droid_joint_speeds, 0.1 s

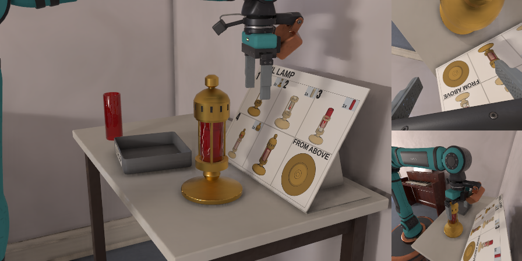R joints 7 1 92 0 87 15, 664 -77 263, 0 0 -100, 38 93 0, 110. Camera 29 -873 482, 49 82 -30, 86 -52 -1

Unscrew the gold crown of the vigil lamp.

[-0.09, -0.08, -0.03, 0.00, 0.11, 0.78, 0.04]
